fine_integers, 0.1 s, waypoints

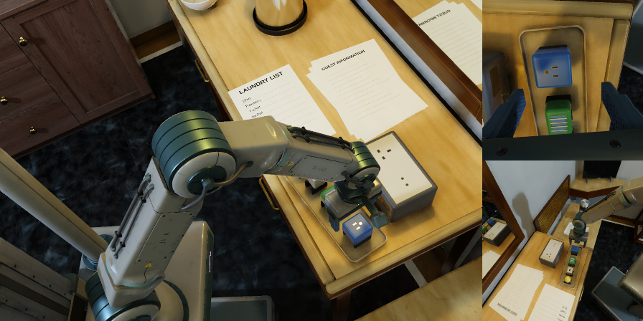R 501 210 137, 0 0 -100, -85 -52 0, 81. Camera 431 -236 1152, -15 51 -85, 99 1 -17
50116,21049,13663,27389,-15357,-49,8101

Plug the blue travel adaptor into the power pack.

50313,21036,13095,27394,-15352,-48,8101
